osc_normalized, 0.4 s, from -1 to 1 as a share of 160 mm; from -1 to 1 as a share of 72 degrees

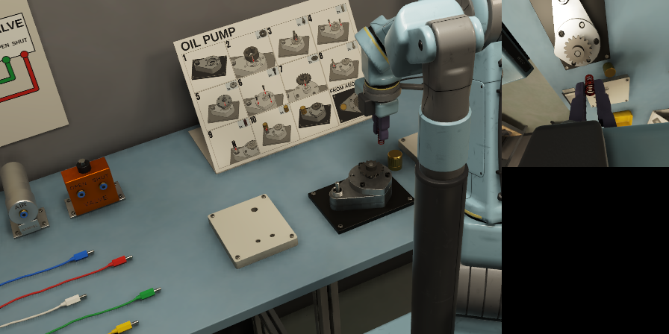R 444 -61 148, 0 0 -100, 100 -8 0, 12. Camera -518 540 972, 75 -25 -61, -40 -91 -12

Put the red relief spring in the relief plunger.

[-0.051, 0.560, -0.092, -0.005, 0.001, -0.059, 1.00]
